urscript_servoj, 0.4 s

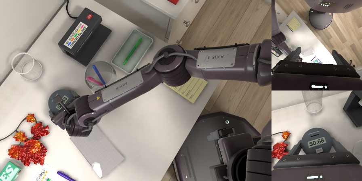R joints 55 24 -66 41 -32 -60 -53, 691 -364 769, 36 -57 -73, -85 -53 0, 98. L joints 164 6 -107 105 -53 68 -159, 302 -60 1235, 0 0 -100, 0 100 0, 110. Torso joints 730. Camera 459 -120 1774, -5 -23 -97, -98 21 0
servoj([0.9644, 0.4115, -1.1563, 0.7202, -0.5632, -1.0555, -0.9252]) # right
rq_move(27) # right
servoj([2.8636, 0.1083, -1.8720, 1.8262, -0.9229, 1.1920, -2.7708]) # left
rq_move(0) # left
set_torso([0.730])

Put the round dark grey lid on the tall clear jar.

servoj([0.9652, 0.4240, -1.1405, 0.7470, -0.5859, -1.0723, -0.9184]) # right
rq_move(51) # right
servoj([2.8637, 0.1088, -1.8711, 1.8270, -0.9231, 1.1918, -2.7701]) # left
